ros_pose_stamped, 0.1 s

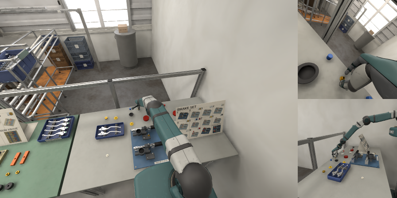R 777 119 20, 0 0 -100, 99 14 0, 11, tips 15 28 125, 15 66 125, 7 44 74. Base. Head -11 47. Camera 18 157 954, 67 -13 -73, -19 -98 0
pose: {position: {x: 0.7770, y: 0.1192, z: 0.0201}, orientation: {x: -0.654, y: -0.756, z: 0.001, w: 0.001}}
gripper: {position: 0.0112}
thumb: {thumb_x: 0.0149, thumb_y: 0.0285, thumb_z: 0.1245}
index: {index_x: 0.0149, index_y: 0.0656, index_z: 0.1254}
middle: {middle_x: 0.0066, middle_y: 0.0439, middle_z: 0.0742}
base: {forward: 0.0000, left: 0.0000, turn_left: 0.000}
head: {pan: -0.193, tilt: 0.817}

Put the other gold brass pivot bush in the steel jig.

pose: {position: {x: 0.7771, y: 0.1193, z: 0.0160}, orientation: {x: -0.655, y: -0.756, z: 0.000, w: 0.000}}
thumb: {thumb_x: 0.0150, thumb_y: 0.0284, thumb_z: 0.1245}
index: {index_x: 0.0148, index_y: 0.0649, index_z: 0.1254}
middle: {middle_x: 0.0065, middle_y: 0.0439, middle_z: 0.0743}
